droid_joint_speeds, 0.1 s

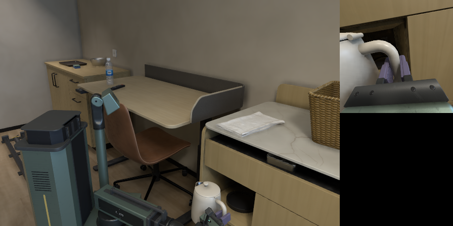R joints 27 17 17 101 -64 84, 581 -89 136, 79 59 17, 60 -80 1, 19. Torso joints 70. Base. Camera 418 -1002 915, -8 94 -33, 100 9 0

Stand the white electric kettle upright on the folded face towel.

[0.00, 0.000, 0.000, 0.01, 0.00, 0.00, 1.00, 0.102, 0.000, 0.000, 0.00]
